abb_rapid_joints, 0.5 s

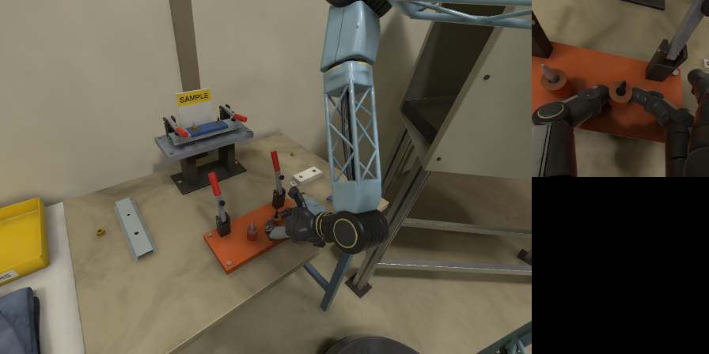R joints 18 85 19 130 10 -88 66, 575 -5 48, 77 -19 -61, -17 -98 10, 23, tips 0 -25 175, 30 95 176, 0 21 177, -30 98 175. Torso joints 817. Base. Camera 334 421 583, 45 -65 -62, -80 -60 5
MoveAbsJ [18.3,85.1,19.3,129.6,9.8,-88.0,65.8], vmax, fine, tool0;
g_MoveTo 23.1;
Set_thumb [0.0,-25.3,175.0];
Set_index [30.3,94.9,176.0];
Set_middle [0.0,21.2,176.6];
Set_ring [-30.3,98.0,175.3];
Set_torso [817.2];
Set_base [0.0,0.0,0.0];

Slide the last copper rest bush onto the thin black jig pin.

MoveAbsJ [18.5,84.4,19.5,131.2,9.5,-88.7,66.2], vmax, fine, tool0;
g_MoveTo 27.2;
Set_thumb [0.0,-27.5,175.2];
Set_index [30.3,94.7,176.1];
Set_middle [0.0,23.5,177.1];
Set_ring [-30.3,97.3,175.6];
Set_base [0.1,0.0,0.0];
